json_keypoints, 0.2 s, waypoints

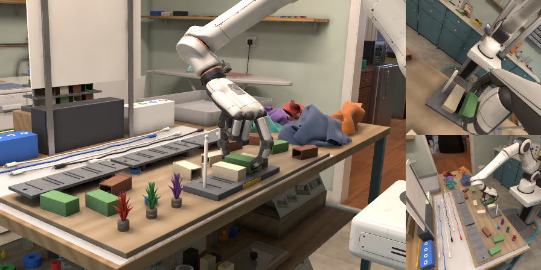R 520 26 923, 1 0 -100, -100 -1 -1, 70, tips 21 20 177, 34 111 178, 9 111 178, -14 58 82, -30 58 74. Base. Camera -74 975 1233, 59 -78 -23, -79 -61 3
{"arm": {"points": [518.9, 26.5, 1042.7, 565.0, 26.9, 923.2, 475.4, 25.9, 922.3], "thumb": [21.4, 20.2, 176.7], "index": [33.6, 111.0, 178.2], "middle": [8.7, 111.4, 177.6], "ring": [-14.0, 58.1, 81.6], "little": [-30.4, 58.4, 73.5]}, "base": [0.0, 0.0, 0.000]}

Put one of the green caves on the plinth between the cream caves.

{"arm": {"points": [518.6, 26.1, 1043.0, 557.3, 26.3, 923.4, 482.5, 25.5, 922.6], "thumb": [22.4, 37.3, 174.7], "index": [33.4, 102.8, 177.2], "middle": [8.6, 102.9, 176.1], "ring": [-14.7, 59.9, 80.2], "little": [-30.1, 58.7, 72.6]}, "base": [-0.1, 0.0, 0.000]}
